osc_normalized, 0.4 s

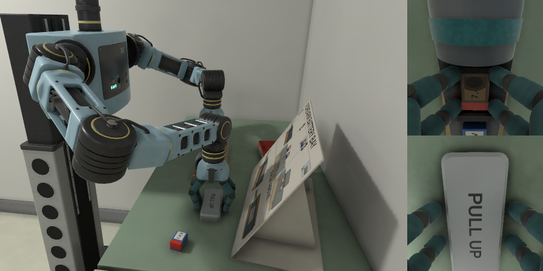R 425 -157 797, 0 0 -100, 100 0 0, 61, tips 19 -39 131, 19 39 131, -19 38 131, -19 -38 131. L 396 90 864, 0 0 -100, -100 0 0, 24, tips 19 20 132, 19 -20 132, -19 -21 131, -19 20 131. Base. Camera 484 -843 1269, -11 92 -37, 99 13 1

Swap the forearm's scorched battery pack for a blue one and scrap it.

[0.000, -0.003, 0.193, -0.003, -0.015, -0.347, -0.12, 0.000, 0.000, 0.000, 0.000, 0.000, 0.000, 0.000, 0.000, 0.000, 0.000, 0.000, 0.000, -0.002, -0.001, 0.010, 0.000, 0.000, 0.000, 0.90, 0.000, -0.154, -0.076, 0.000, 0.212, -0.129, 0.000, 0.209, -0.121, 0.000, -0.208, -0.124, 0.000, 0.000, 0.000]
